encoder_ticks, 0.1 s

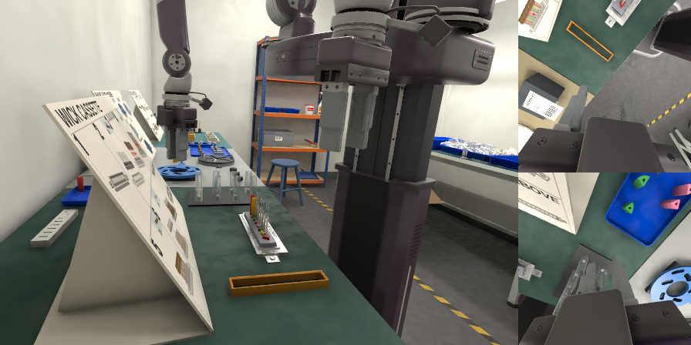R joints 21 40 43 102 -1 -6 -40, 315 -287 122, 0 0 -100, 34 -94 0, 24. L joints 1 0 59 117 -1 3 -85, 267 191 232, 0 0 -100, -100 -8 0, 50. Torso joints 891. Base. Camera 607 459 284, -58 -78 -24, -81 58 6
2290,2507,2538,3210,2032,1985,1597,24,2056,2047,2724,3380,2037,2087,1082,50,891,0,0,2048

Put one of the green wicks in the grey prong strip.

2286,2525,2523,3180,2023,2014,1497,24,2056,2047,2724,3379,2036,2088,1082,50,891,0,0,2048
